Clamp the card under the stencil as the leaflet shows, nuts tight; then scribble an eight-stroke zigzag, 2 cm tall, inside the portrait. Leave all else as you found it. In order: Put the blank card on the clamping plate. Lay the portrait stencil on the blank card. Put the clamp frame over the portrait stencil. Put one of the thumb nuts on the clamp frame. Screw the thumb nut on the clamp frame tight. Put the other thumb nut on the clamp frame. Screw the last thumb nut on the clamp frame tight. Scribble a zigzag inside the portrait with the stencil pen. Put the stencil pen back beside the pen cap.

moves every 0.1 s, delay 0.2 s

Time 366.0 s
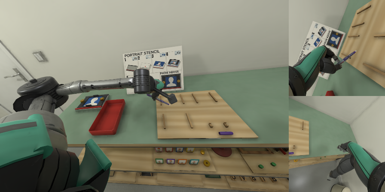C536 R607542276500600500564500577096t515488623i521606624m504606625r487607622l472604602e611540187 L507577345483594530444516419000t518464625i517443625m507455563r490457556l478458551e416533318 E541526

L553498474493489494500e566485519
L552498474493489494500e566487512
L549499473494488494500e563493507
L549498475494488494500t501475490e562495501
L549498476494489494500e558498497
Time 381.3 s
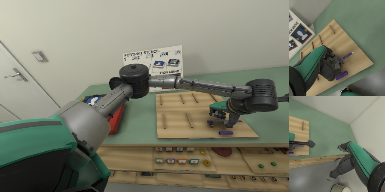C536 R607542275500600500564500577096t515488623i521606624m504606625r487607622l472604602e611539187 L570597314500599486492486401001t518465606i518443607m506455564r490459557l479459552e486537320 E541526

hold
L500500500
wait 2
L499501500
L499503500
L499504500
L500504500
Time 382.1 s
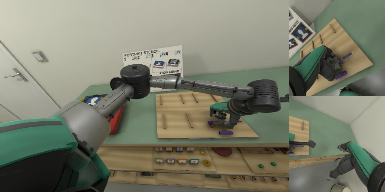C536 R607542275500600500564500577096t515488623i521606624m504606625r487607622l472604602e611539187 L570598313500599486493486401001t518465606i518443607m506455564r490459557l479459552e486538320 E541526

L500503500
hold
hold
L499500500
hold
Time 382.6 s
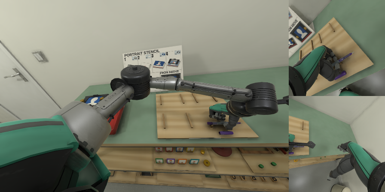C536 R607542275500600500564500577096t515488623i521606624m504606625r487607622l472604602e611539187 L570599314500599486493486401001t518465606i518443607m506455564r490459557l479459552e486538320 E541526

hold
hold
Lt500498499i500502500
Lt500501500i500501500
Li500499500
